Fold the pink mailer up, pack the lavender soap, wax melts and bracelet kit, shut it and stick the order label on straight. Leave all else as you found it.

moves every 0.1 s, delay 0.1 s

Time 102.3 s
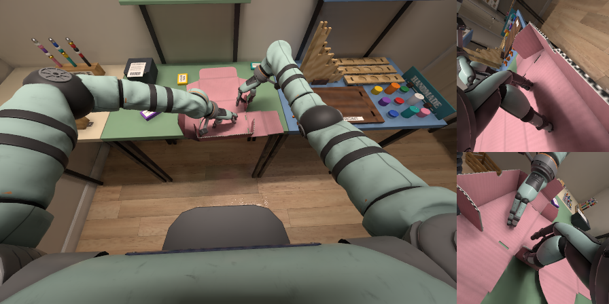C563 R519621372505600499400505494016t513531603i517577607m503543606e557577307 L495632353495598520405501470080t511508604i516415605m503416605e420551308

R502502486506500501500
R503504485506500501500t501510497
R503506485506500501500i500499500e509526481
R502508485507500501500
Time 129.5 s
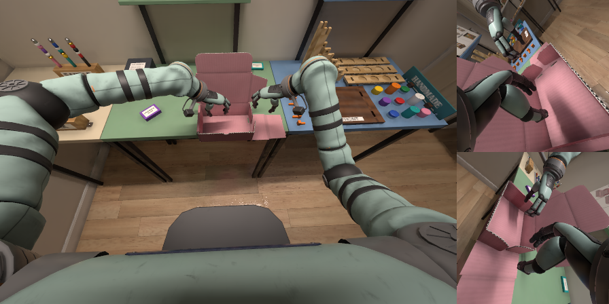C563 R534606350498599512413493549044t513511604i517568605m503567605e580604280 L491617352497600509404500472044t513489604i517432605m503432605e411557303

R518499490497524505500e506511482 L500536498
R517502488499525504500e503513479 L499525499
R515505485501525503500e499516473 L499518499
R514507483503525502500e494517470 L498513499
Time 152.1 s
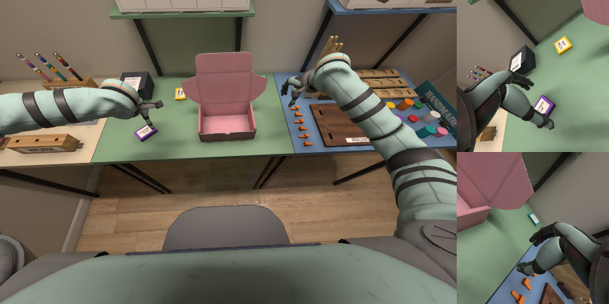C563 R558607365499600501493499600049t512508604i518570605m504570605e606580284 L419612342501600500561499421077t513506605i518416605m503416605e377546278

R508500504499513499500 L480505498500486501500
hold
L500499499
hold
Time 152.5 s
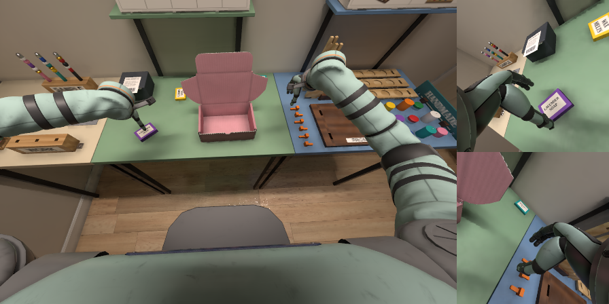C563 R561608366500600500505500600049t512508604i518570605m504570605e605580285 L414613341500600500570499429077t513506605i518416605m503416605e377546277

hold
hold
L500498499
R500498498 L500497499
hold
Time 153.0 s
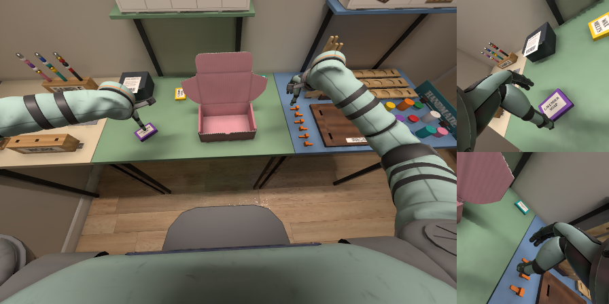C563 R561608366500600500504500600049t512508604i518570605m504570605e605580285 L414613342500600500570500429077t513506604i518416605m503416605e377546277

hold
L499517501
L498533502500501500500
L499533501
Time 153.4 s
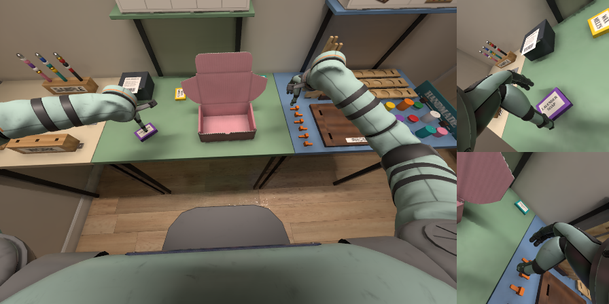C563 R561608366500600500504500600049t512508604i518570605m504570605e605580285 L414622342500600499570499428077t513506605i518416605m503416605e378551278

L499526501
L500520500
L501515499
L501507499
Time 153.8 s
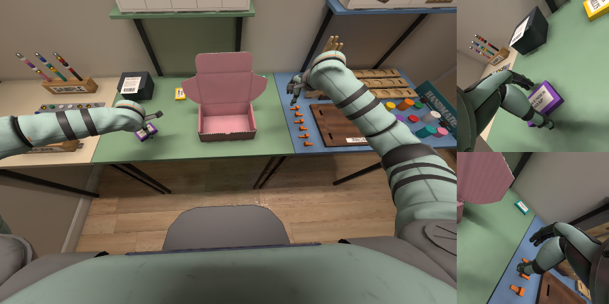C563 R561607366500600500504500600049t512508604i518570605m504570605e605580285 L414631343500600499570499428077t513506605i518416605m503416605e380557279

L500502499
hold
hold
L501497498t500497500i500503500m500503500
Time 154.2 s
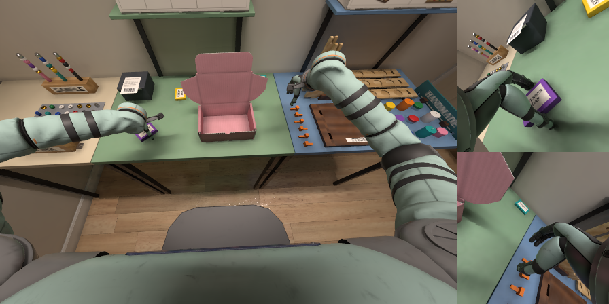C563 R561608366500600500504500600049t512508604i518570605m504570605e605580285 L414632343500600499570500428077t513506605i518416605m503416605e380557279

L501497497t500495500i500505500m500505500
Li500505500m500505500
Lt500496500i500505500m500505500
Lt499496500i500505500m500505500
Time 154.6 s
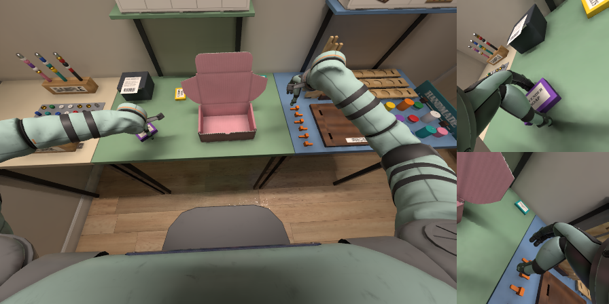C563 R561608366500600500504500600049t512508604i518570605m504570605e605580285 L414631342500600499570500428066t513500605i517422605m503421605e380557279

Lt499495500i500505500m500505500
Li500505500m500505500
Lt500496500i500505500m500505500
Lt500496500i500505500m500505500
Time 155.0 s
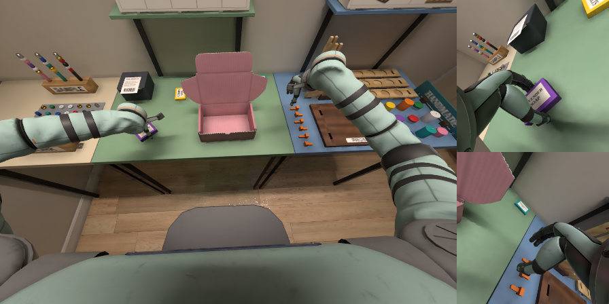C563 R561608366500600500504500600049t512508604i518570605m504570605e605580285 L414631342500600499570500428054t512495605i517429605m503428605e380557279

Lt500496500i500505500m500505500
Lt500496500i500505500m500505500
Lt500501500i501500500m500505500
Lt500497500i500502500m500501500
L500498500t501490500i500506500m500502500
Lt501482499i500510499m500503499
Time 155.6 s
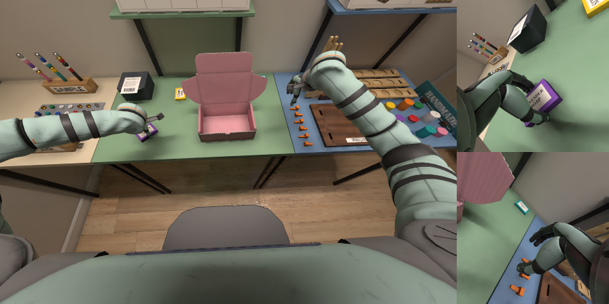C563 R561608366500600500504500600049t512508604i518570605m504570605e605580285 L414631342500600499570500428050t512494605i518432605m503432605e380557279

Lt501482498i500510499m500504499
Lt501482498i500511499m500506499
Lt501483498i499511498
Li499512498
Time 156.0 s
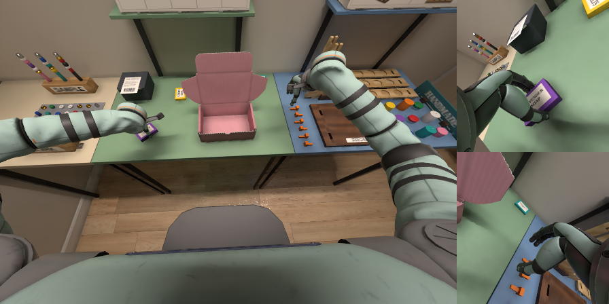C563 R561608366500600500504500600049t512508604i518570605m504570605e605580285 L414631343500600499570500428047t513492605i518432606m503432605e380557279

hold
L500495498
L500484498
L500471497e496482499
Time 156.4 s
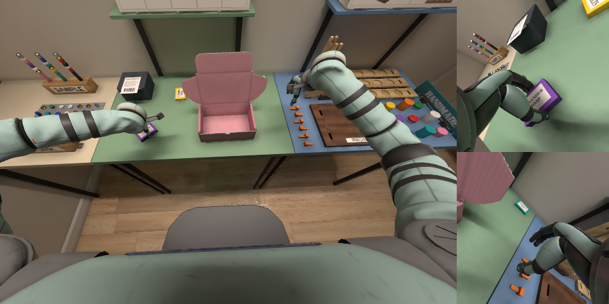C563 R561608366500600500504500600049t512508604i518570605m504570605e605580285 L414630342500600499570499428047t513492605i517433605m503432605e379555279

L502461497500501500500e496476499
L508457499499502500500
L523465501499506500500
R500499499 L538476503500509500500
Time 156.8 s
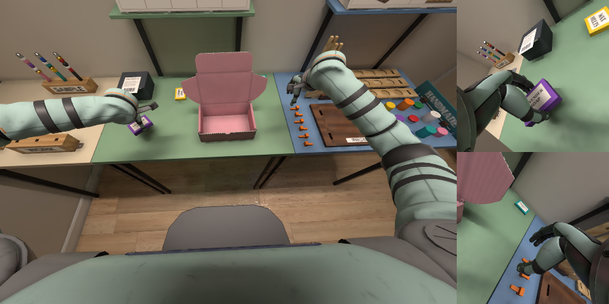C563 R561607366500600500504500600049t512508604i518570605m504570605e605580285 L416614342500600499568499426047t513492605i517433605m503432605e378547279

L547485503500511500500
L550492502500512500500
L550494501500512500500
L550495501500512500500
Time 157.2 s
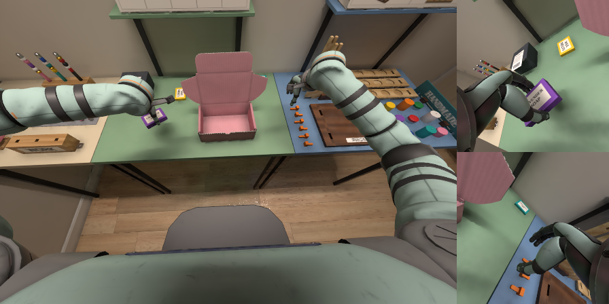C563 R560608366500600500504500600049t512508604i518570605m504570605e605580285 L437609343500600499554500416047t513492605i517433605m503432605e387548289

L550495501500512499500
L550494502500512499500t500483498i500511499
L549494502500512500500
L549494502500512500500
